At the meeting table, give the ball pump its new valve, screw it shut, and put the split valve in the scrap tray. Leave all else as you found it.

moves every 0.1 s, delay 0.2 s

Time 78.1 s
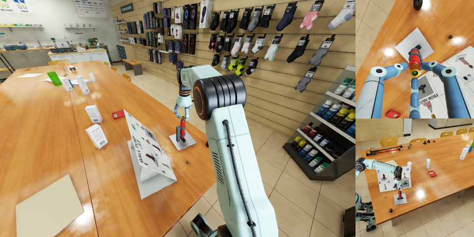C537 R507609399500600500434500425044t500470647i525515647m474515647e522534314

R544497487
R545516487
R540530489500501500500
R537538490
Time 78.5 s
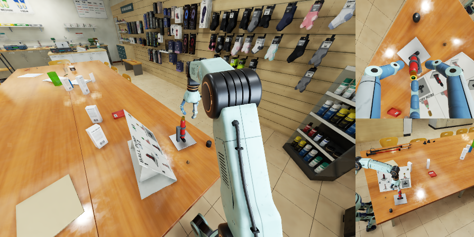C537 R520601395500600500434500425052t500466646i529517647m471517647e526530309

R537541491
R537540492
R537540492
R532538491
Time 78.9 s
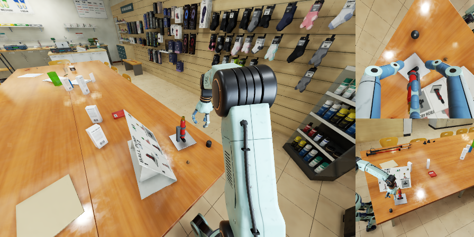C537 R537617391499600500433499425052t500466646i529517647m471517647e531528308

R524535491500501499500
R513525494
R504515498
R500507500
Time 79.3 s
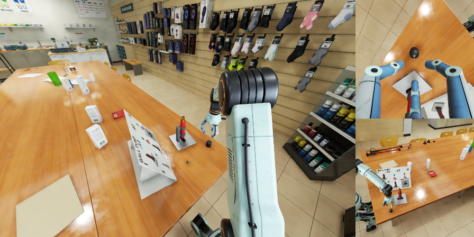C537 R550633387499600500433499426052t500466646i529517647m471517647e535530312

R499504501
hold
hold
hold
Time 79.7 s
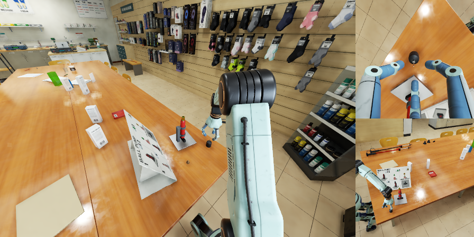C537 R551638387500600500433500426052t500466646i529517647m471517647e536531313

R500504501
R501509502
R501517502
R500522502
R501525500
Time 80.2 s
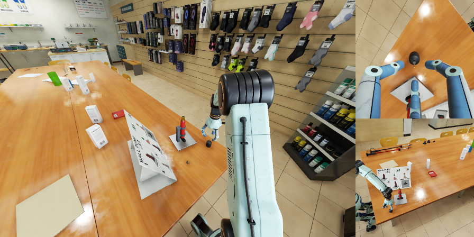C537 R552640387500600500433500426052t500466646i529517647m471517647e536532314

R502524500
R501524500
R499524501
R499520501
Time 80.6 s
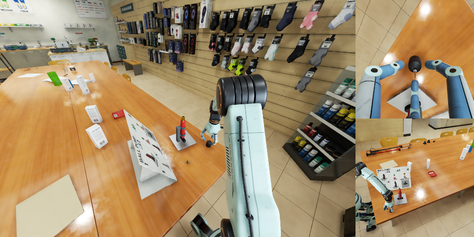C537 R552650387500600499433500426052t500466646i529517647m471517647e537536319

R500513501
R501506500
R500502500
hold
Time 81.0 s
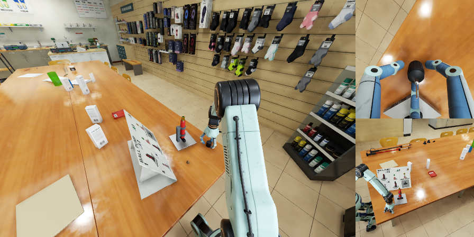C537 R552658388500600499433500426052t500466646i529517647m471517647e537540323

R500500500
Rt500505500i496498500m504497500
hold
Ri496498500m504497500
Rt500505500i496498500m505497500
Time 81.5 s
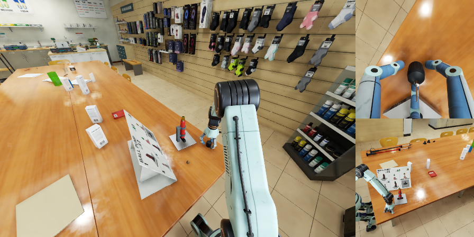C537 R552659388500600500433500426052t500466646i529517647m471517647e537540323

Ri496497500m505497500
Rt500505500i496497500m505497500
Rt500505500i496497500m505497500
Ri495498500m505497500
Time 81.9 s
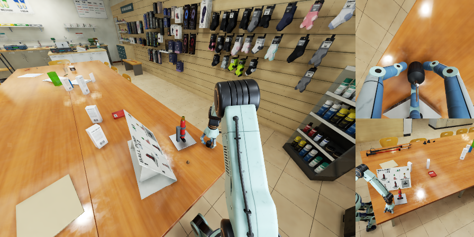C537 R552659388500600500433500426038t500473646i524514647m477513647e537540323

Rt500500501i499500500m502499500
Rt500504498i493496497m507496496
Rt500510496i487493494m514493493
Rt500514494i482490491m518490491
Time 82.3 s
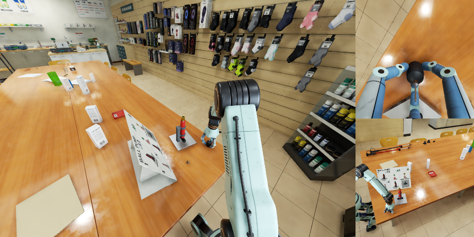C537 R552659388500600500433500426033t500476647i522512647m479512648e537540323

R500499500m516491492
R500494500t500512495m516491492
R501488500
R501485500
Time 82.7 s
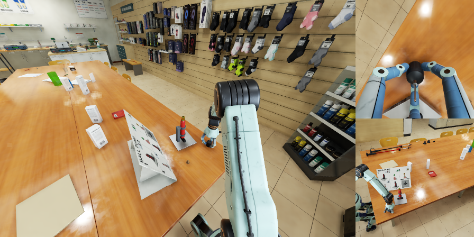C537 R552658388500600500433500426030t500478646i521511646m481511646e537540323

R500485500i484491492
R500490500
hold
hold
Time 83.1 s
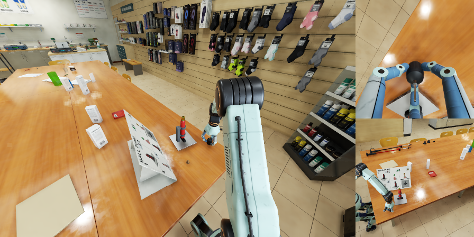C537 R552652388500600500433500426030t500478646i521511646m481511646e537537321

hold
R499494500500499500500
R498486500500497500500
R494475501500494500500
R489465502500491500500
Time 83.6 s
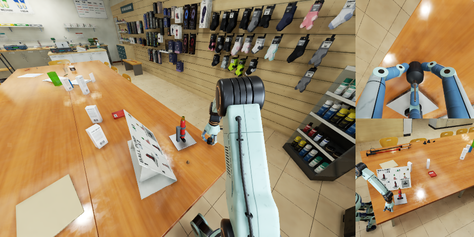C537 R552651388500600500433500425030t500478646i521511646m481511646e537537320

R481457504500489500500
R474453506500489500500
R469451508500489500500
R469453509499489501500
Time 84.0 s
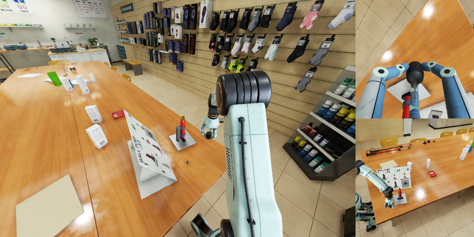C537 R547637389500600500443500418029t500478646i521511646m481511646e534532314

R470453508499488501500
R471455507500488500500
R469459507500488500500
R464465509500489501500
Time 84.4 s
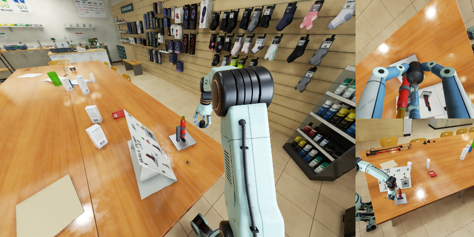C537 R534616392500600500458500409029t500478646i521511646m481511646e530529309

R458475512500489501500
R454483513499489500500
R460493511499490500500
R471501509500492501500
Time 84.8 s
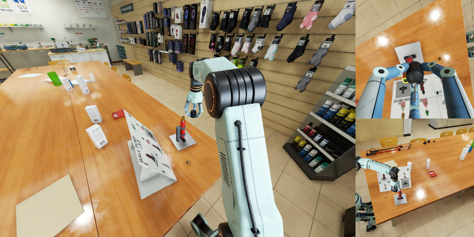C537 R518600396500600500474500403029t500478646i521511646m481511646e526530310

R485506504500495501500
R496509501500497501500
R501508499
hold
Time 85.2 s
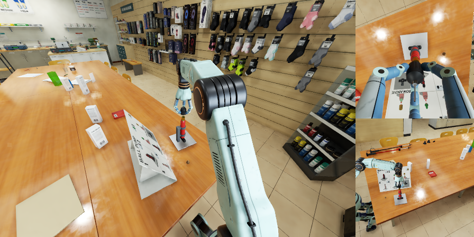C537 R506600400500600500486500401029t500478646i521511646m481511646e521535315

R501501500501500500500
hold
hold
hold
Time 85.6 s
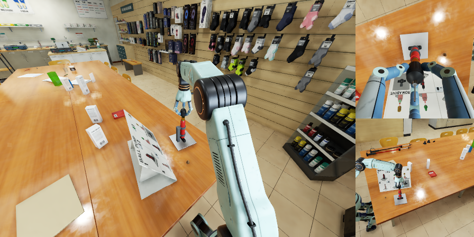C537 R506602400500600500487500401029t500478646i521511646m481511646e522534314

R501503500
R501507499
R501510500
R500512500
R500513500
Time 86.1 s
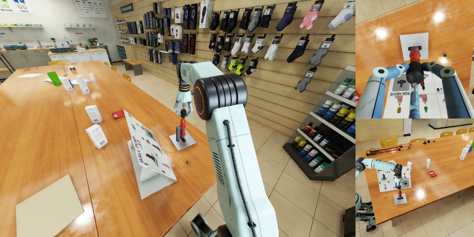C537 R506603400500600500487500401029t500478646i521511646m481511646e522534314

R501512500
R501511500
R501509500500502500500
R500506500500512500500
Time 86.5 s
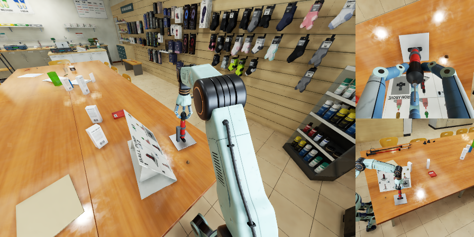C537 R506609400500600500487500401029t500478646i521511646m481511646e521535315

R500505499500525500500t500513494m516492493
R500504499500539500500
R500504500500550500500
R500505500499554500500
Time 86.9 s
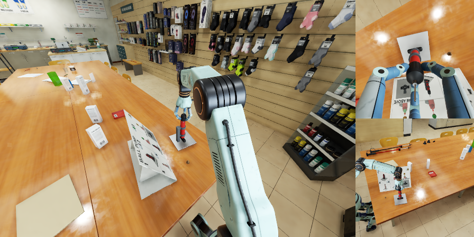C537 R507611400500600500469500405029t500478646i521511646m481511646e521535315

R501505500499555500500
R501505500499555500500m514490493
R501502499499555499500
R501501499500555499500
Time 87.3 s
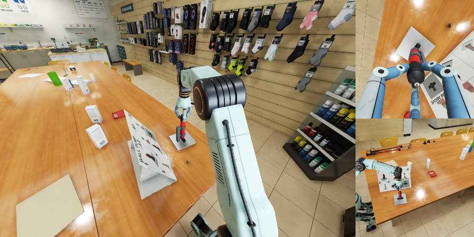C537 R506612400499600501412500453029t500479646i521511646m481512647e521535315

R501502499500556500500
R501501499500555500500
R501501500500555500500
R501501500500556500500t500511495m516489491
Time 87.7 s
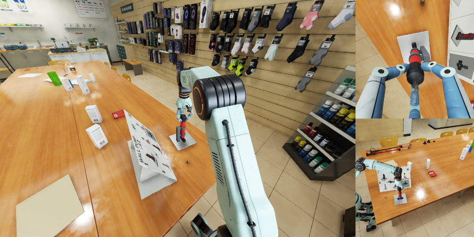C537 R506612399500600501405500532029t500479646i520512646m480512647e521535315

R501501499500555500500
R500502499499555500500
R500501500499555500500
R500501500500555500500
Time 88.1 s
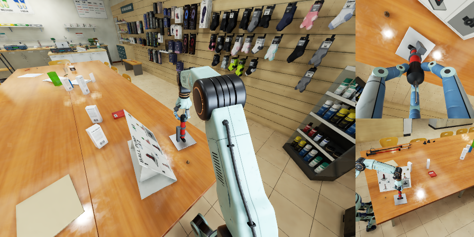C537 R506612399500600501459499591029t500478646i521511646m481512646e521535315

R500501499500555500500m515490492
R500501499500556500500
R500501500500555500500
R500501500500555500500
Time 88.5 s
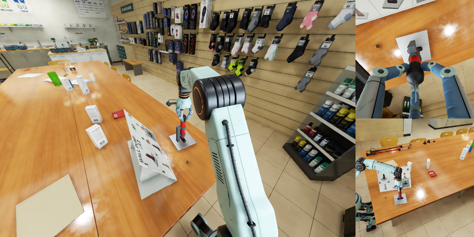C537 R506612399500600500538500592029t500478646i521511646m481511646e521535315

R500501500500555500500
R500501500500555500500i483493492m514490493
R501501500500554500500
R501501501500555500500
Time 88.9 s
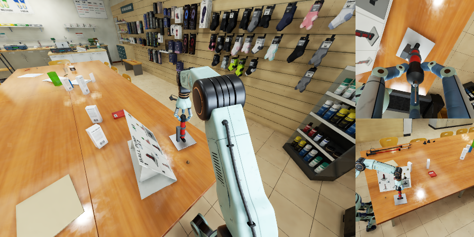C537 R506613399500600500594500534029t500478646i521511646m481511646e521535315

R501500501500554500500
R501500501500554500500
R501501501500553500500
R501501500500545500500
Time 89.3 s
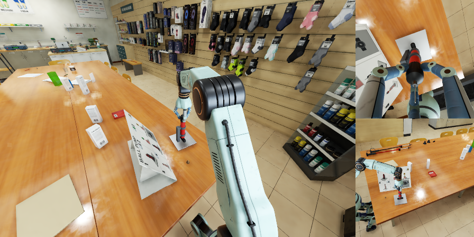C537 R506613399500600500589500455029t500477646i520511646m480510646e521535315

R501500500500534500500
R501500500500519500500i485492493m517492492
hold
hold
